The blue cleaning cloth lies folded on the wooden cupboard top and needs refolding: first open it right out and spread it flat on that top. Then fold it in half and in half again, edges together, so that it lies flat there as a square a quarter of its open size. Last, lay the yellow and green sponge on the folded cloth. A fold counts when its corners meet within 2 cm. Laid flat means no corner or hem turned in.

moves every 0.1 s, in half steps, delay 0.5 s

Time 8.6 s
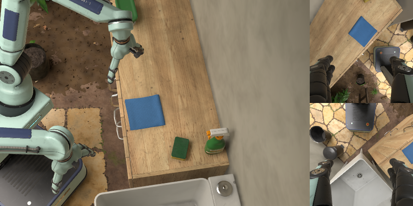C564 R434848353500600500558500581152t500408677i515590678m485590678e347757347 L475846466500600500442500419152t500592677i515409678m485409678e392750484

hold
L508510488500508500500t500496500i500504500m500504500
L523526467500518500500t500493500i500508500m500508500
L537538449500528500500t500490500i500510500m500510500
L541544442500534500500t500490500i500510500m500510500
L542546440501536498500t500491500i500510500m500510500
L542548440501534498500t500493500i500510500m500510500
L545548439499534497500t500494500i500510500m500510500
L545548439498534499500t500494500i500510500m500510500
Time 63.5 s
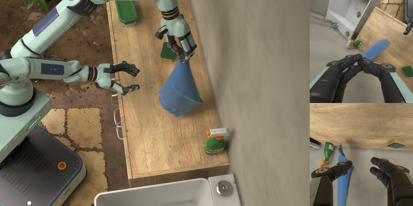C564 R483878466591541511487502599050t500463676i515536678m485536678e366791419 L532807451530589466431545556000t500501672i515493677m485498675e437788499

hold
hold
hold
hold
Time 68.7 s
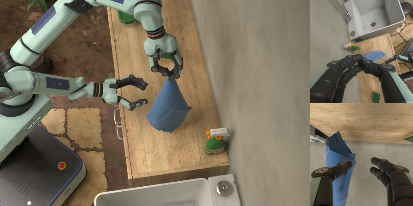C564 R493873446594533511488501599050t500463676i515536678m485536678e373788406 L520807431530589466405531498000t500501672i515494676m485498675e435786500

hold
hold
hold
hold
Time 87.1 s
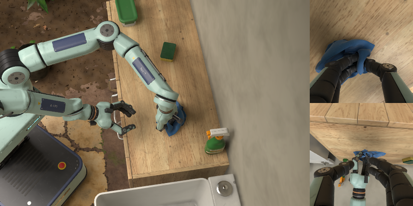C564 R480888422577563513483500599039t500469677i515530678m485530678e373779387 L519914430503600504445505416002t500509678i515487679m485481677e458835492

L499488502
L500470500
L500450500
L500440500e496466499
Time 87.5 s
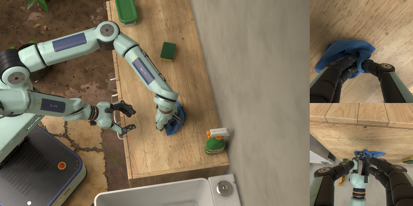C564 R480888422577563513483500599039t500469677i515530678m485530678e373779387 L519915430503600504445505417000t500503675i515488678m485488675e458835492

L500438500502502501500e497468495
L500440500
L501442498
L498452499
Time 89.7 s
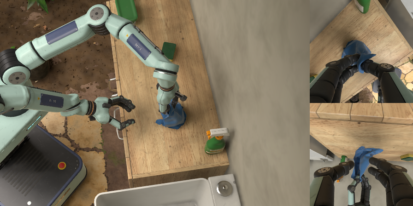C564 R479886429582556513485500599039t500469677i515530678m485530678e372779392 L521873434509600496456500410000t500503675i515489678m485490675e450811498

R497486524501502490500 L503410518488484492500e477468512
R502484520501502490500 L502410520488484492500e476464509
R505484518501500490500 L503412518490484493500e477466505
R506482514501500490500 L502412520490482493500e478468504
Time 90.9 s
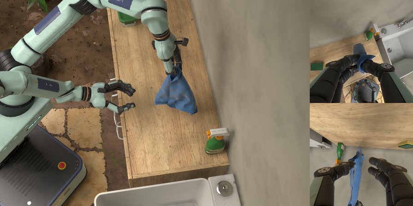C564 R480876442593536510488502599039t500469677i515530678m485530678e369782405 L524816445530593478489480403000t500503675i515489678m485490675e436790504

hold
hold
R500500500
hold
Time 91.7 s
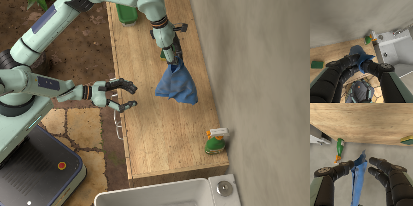C564 R482874442594533510489502599039t500469677i515530678m485530678e368782406 L524808447533591476494477403000t500502674i515489678m485490675e434788503

hold
hold
hold
hold
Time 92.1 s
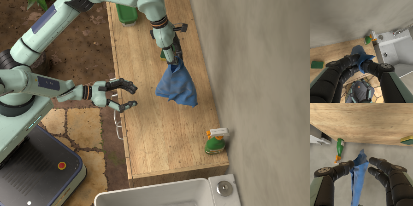C564 R482874442594533510489502599039t500469677i515530678m485530678e368782406 L524808447533591476494477403000t500502674i515489678m485490675e434788503

hold
hold
hold
hold
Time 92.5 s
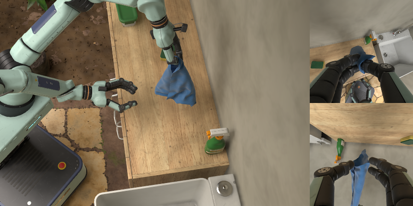C564 R482874442594533510489502599039t500469677i515530678m485530678e368782406 L524808447533591476494477403000t500502674i515489678m485490675e434788503

hold
hold
hold
hold
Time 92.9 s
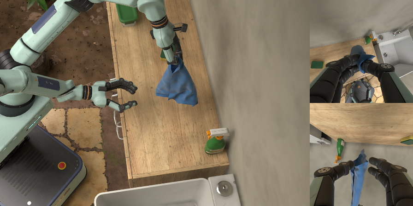C564 R482874442594533510489502599039t500469677i515530678m485530678e368782406 L524808447533591476494477403000t500502674i515489678m485490675e434788503

hold
hold
hold
hold
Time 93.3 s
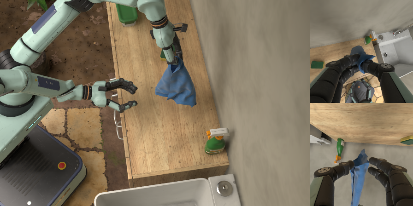C564 R482874442594533510489502599039t500469677i515530678m485530678e368782406 L524808447533591476494477403000t500502674i515489678m485490675e434788503

hold
hold
hold
hold
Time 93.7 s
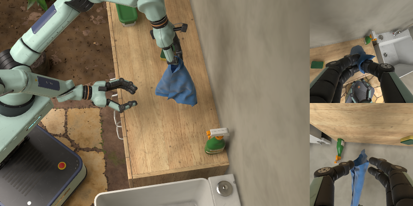C564 R482874442594533510489502599039t500469677i515530678m485530678e368782406 L524808447533591476494477403000t500502674i515489678m485490675e434788503

hold
hold
R503498497
R520490490502498501500
R537480482502496501500
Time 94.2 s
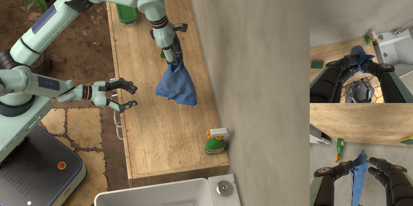C564 R482874442594533510489502599039t500469677i515530678m485530678e368782406 L524808447533591476494477403000t500502674i515489678m485490675e434788503

R547476477501496503500
R548476475501494503500
R548476475501494503500
R548476475501494503500
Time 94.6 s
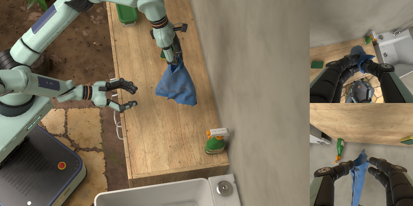C564 R484873442594533510489502599039t500469677i515530678m485530678e369782405 L524808447534591476494477403000t500502674i515489678m485490675e434788503

R547476477504494501500e517504467
R547476477e516506469
R540480481501496503500e515508471
R530484486e512506476
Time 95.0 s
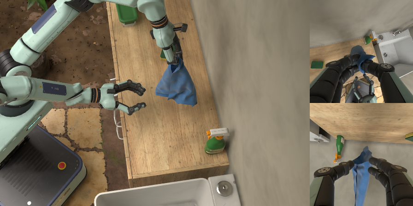C564 R494868437593534514485501599039t500468677i515530678m485530678e373782396 L524808447534591476494477403000t500502674i515489678m485490675e434788504

R518490491e507504485
Re504502493
hold
hold
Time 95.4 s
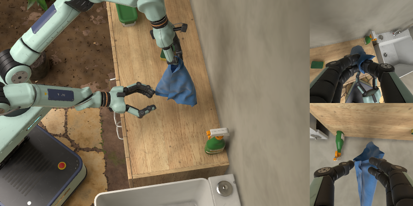C564 R503863433592535517482499598039t500468677i515530678m485530678e376784390 L524808447534591476494477403000t500502674i515489678m485490675e434788504

hold
R515498500
R529496501e511518506
R538496499500498500500e512522508
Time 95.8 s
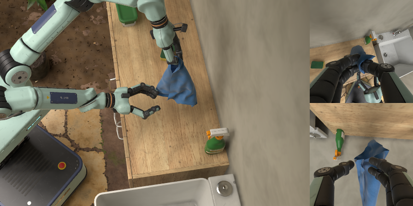C564 R506862431592536518482499598039t500468677i515530678m485530678e377784388 L524808447533591476494477403000t500502674i515489678m485490675e434787504

R537494501e514524509
R537496501
R537496501
R538498499
R538498499
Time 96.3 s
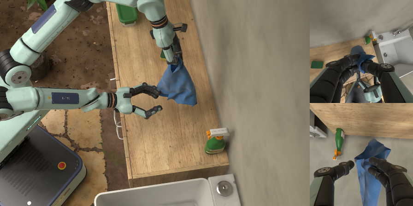C564 R510862432592536518481499598039t500468677i515530678m485530678e379787389 L524808447534591476494477403000t500502674i515489678m485490675e434788504

R535500496
R528498496
R516498497
hold
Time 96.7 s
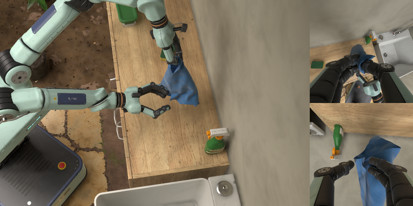C564 R518861432592536518481499598039t500468677i515530678m485530678e382793391 L524808447534591476494477403000t500502674i515489678m485490675e434788504

hold
Rt500502500i500498500m500499500
Rt500505500i500495500m500495500
Rm500492500
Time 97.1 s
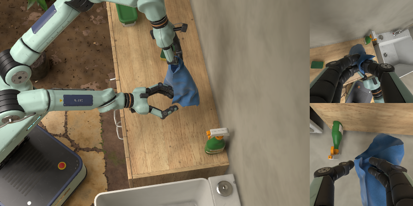C564 R525861431592536518481499598039t500468677i515530678m485530678e385799392 L525808447534591476494477403000t500502674i515489678m485490675e434788504

Rt500505500i500495500m500495500
Rt500505500i500495500m500495500
Rt500504500i500495500m500496500
Rt500506498i500495499m500495499
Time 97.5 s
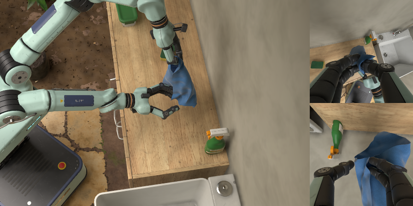C564 R525861431592536518481499598037t500470676i515529678m485530678e385799392 L524808447533591476494477403000t500502674i515489678m485490675e434788504

Rt500501500i500499500m500499500
Rt500503499i500498499m500498499
Rt500510496i500492497m500492497
Rt500501501i500498501m500498501
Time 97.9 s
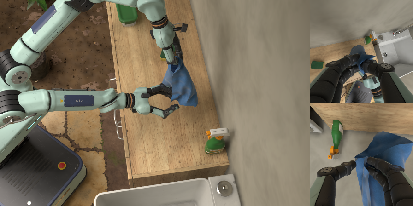C564 R525861431592536518481499598024t500476676i515523678m485523678e385799392 L524808447533591476494477403000t500502674i515489678m485490675e434788504

Rt500500502i500498501m500498501
Rt500499503i500499502m500499502
Rt500503501i500496501m500496501
Rt500505500i500495500m500495500
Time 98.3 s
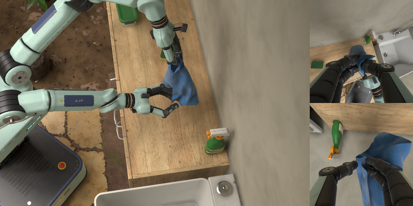C564 R525861431592536518481499598017t500480675i515520677m485519677e385799392 L524808447533591476494477403000t500502674i515489678m485490675e434788504

Rt500505500i500494500m500494500
Rt500505500i500494500m500494500
Rt500505500i500495500m500495500
Rt500505500i500494500m500494500
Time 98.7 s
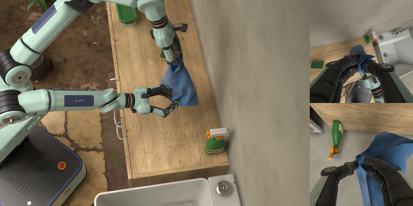C564 R525861431592536518481499598010t500483677i515516678m485516678e385799392 L524808447533591476494477403000t500502674i515489678m485490675e434788504

Rt500505500i500494500m500494500
Rt500505498i500496498m500496498
Rt500517492i500486494m500486494
Rt500528485i500478489m500478489
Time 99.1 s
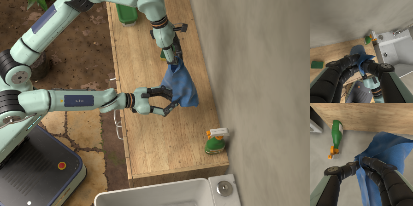C564 R525861431592536518481499598000t500489677i515509678m485509678e385799392 L524808447533591476494477403000t500502674i515489678m485490675e434788504

Rt500532481i500474486m500475486
Ri500475487
Rm500476487
hold
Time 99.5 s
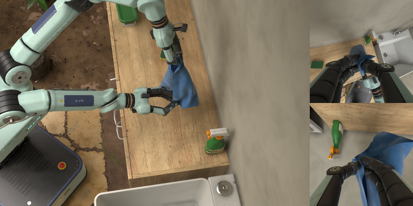C564 R525861431592536518481499598000t500490678i515507679m485507679e385799392 L524808447533591476494477403000t500502674i515489678m485490675e434788504

hold
hold
hold
hold
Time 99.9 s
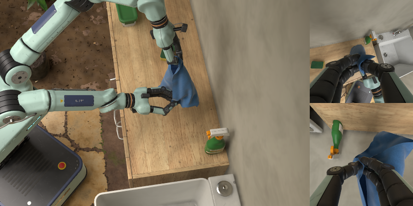C564 R525861431592536518481499598000t500492677i515506679m485506678e385799392 L524808447533591476494477403000t500502674i515489678m485490675e434788504

hold
hold
hold
hold
hold
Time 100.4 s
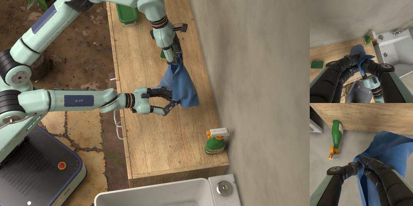C564 R525861431592536518481499598000t500492677i515506679m485506679e385799392 L524808447533591476494477403000t500502674i515489678m485490675e434788504

hold
hold
hold
hold
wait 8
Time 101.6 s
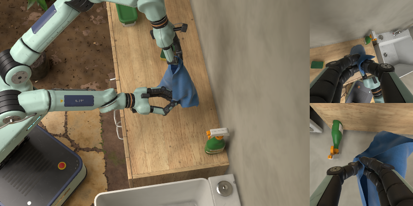C564 R525861431592536518481499598000t500492677i515506679m485506679e385799392 L524808447533591476494477403000t500502674i515489678m485490675e434788504

hold
hold
hold
hold
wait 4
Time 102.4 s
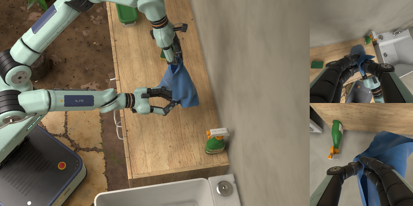C564 R525861431592536518481499598000t500492677i515506679m485506679e385799392 L524808447533591476494477403000t500502674i515489678m485490675e434788504

R490496499501500503500 L501504503505510497500
R481494500502500507500 L503508505508520494500
R477492501501500509500 L504510508508524494500
R476490503501500509500 L504510508508526494500
R475492500501500509500 L504510508510526495500
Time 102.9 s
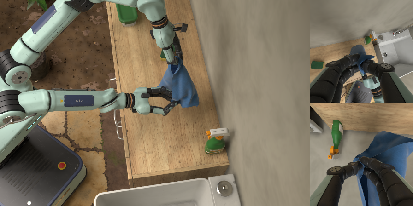C564 R525861431592536518481499598000t500492677i515506679m485506679e385799392 L524808447533591476494477403000t500502674i515489678m485490675e434788504

R475492500501500509500 L502510507510526495500e503508503
R472492502501498509500 L502508507510528495500
R472492502501498511500 L503512509510528495500
R475490500501500511500 L504512508510530495500
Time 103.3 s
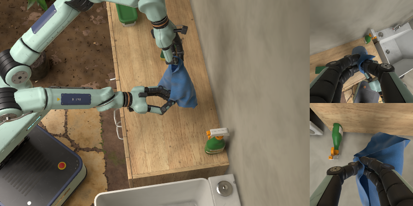C564 R520860432590540519481497598000t500492677i515506679m485506679e382794393 L525810449533591476477483404000t500502674i515489678m485490675e434788504

R472490502501500511500 L502510507510530495500
R470490503503500511500 L503510509509532492500
R468490502503500511500 L503512509509532492500
R470490501501500511500 L503512511511532493500
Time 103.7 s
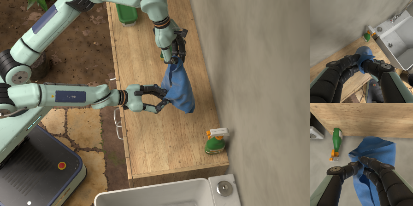C564 R515858432587545520480494598000t500492677i515506679m485506679e378788394 L526812450532592476458491410000t500502674i515490678m485490675e435789505

R470488503501498511500 L503512511511534493500e505508504
R470490503503498511500 L503512511511536493500e507510504
R471486506503500511500 L505514512511536493500
R470488507500500513500 L505514512511536493500
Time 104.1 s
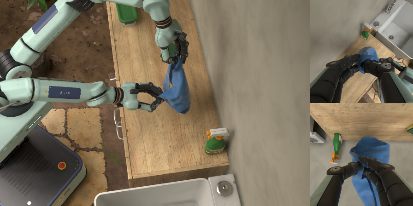C564 R509857433583552521481491598000t500492677i515506679m485506679e373783397 L527815452531592475438500422000t500502674i515490678m485490675e434790506

R469486511502498513500 L502512513511536493500
R472484510502498513500 L502512513511536493500
R474484511502500513500 L505512512511538491500
R474484515502500513500 L504512514511538491500
